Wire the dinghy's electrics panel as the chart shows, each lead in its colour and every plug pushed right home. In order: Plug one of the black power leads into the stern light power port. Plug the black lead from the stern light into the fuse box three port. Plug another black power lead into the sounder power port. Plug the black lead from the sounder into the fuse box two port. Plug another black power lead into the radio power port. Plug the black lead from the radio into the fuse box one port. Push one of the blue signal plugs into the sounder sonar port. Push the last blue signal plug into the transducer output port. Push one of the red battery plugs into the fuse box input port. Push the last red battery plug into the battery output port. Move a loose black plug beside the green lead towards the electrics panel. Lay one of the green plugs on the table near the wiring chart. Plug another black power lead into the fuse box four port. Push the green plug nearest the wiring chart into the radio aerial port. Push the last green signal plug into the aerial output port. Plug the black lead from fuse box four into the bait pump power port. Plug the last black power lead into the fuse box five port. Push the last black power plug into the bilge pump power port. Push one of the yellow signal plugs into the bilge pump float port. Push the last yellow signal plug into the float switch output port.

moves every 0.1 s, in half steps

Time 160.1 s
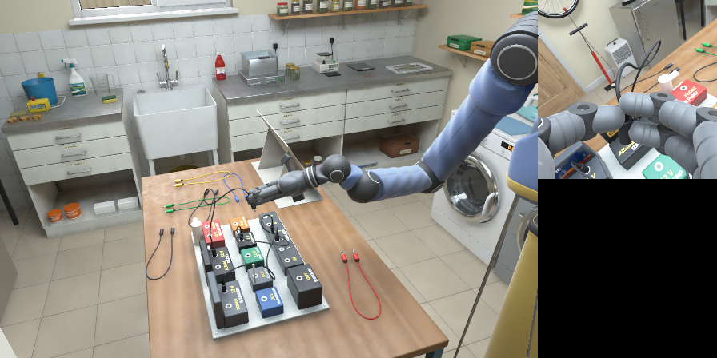C530 R486654492408538512528539588000t500486659i515502659m485512661e636674550

R580524523530474530500e701496515
R576540523531474532500e688478519
R565558519530474530500e650460533
R552578515530476525500e605450551
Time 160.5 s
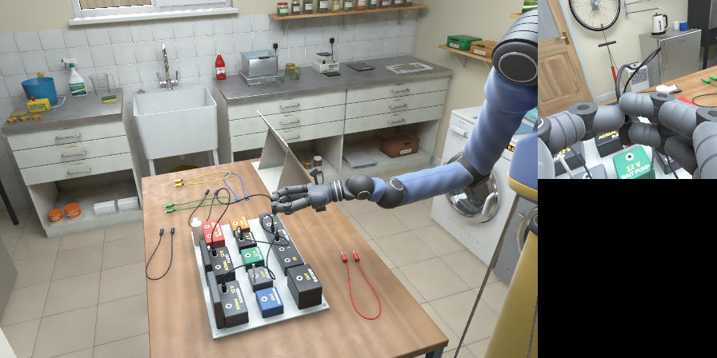C530 R500663496402518500504520598000t500486659i515502659m485512661e675671552

R538594510528478522500
R528600506524480517500
R518592505520486513500
R509572500513490509500t500513492i500492495m500488494e500492513
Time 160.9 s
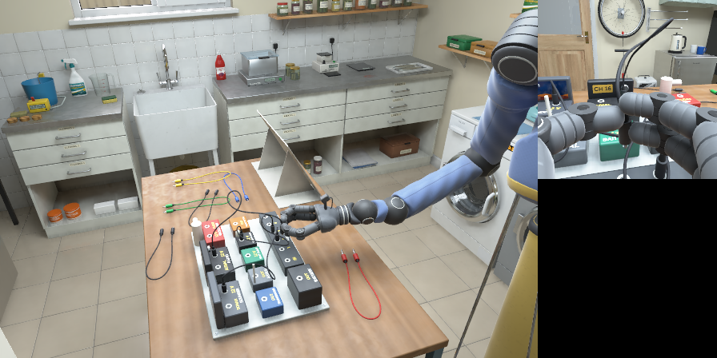C530 R505684497401507490490503599000t500486659i515502659m485512661e685664559

R502556499509494505500t500509495i500495498m500491496e490498507
R497542499t500507495i500496498m500492496e490504498
R496526497t500508496e493506495
R499510498e495502498
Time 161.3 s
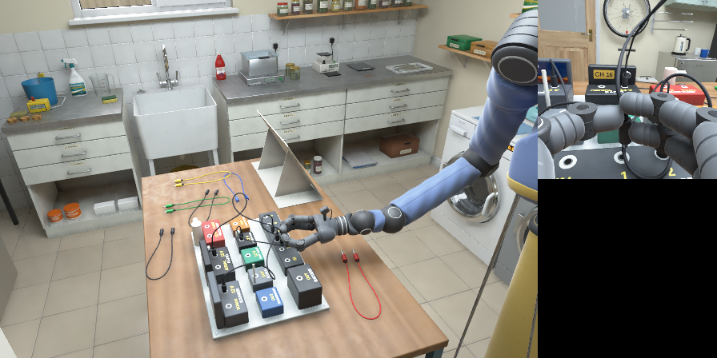C530 R505692497401506489489500599000t500485660i515502660m485512661e684665559

R501500497499500498500e496500502
Re496500502
hold
hold
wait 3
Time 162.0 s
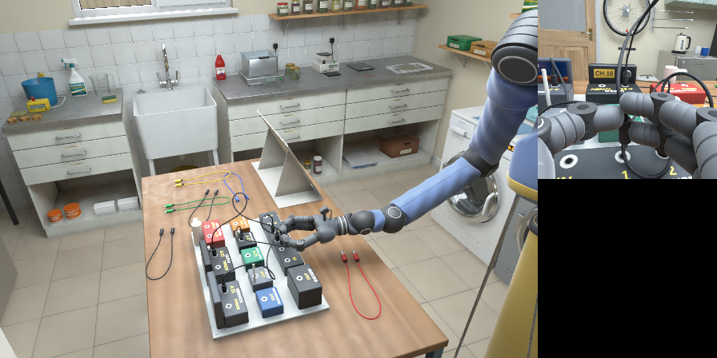C530 R505692497401507488489500599000t500485660i515502660m485512661e684665559

hold
R497496495496500497500
R495494489492502497500
R491496487489502496500
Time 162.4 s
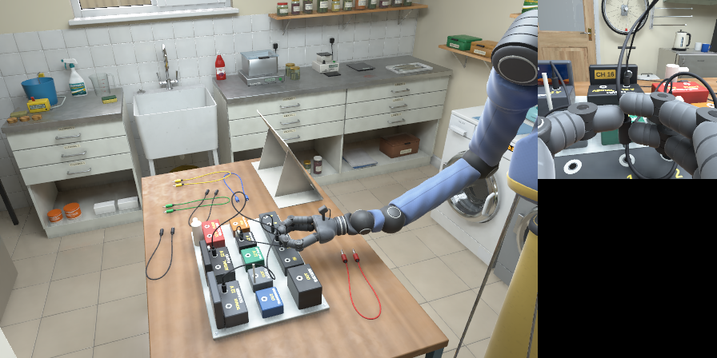C530 R504691496401508489489505599000t500485660i515502660m485512661e684666558

R490500485489500496500
R490506489490500498500
R495512494491502500500
R497514499493502499500
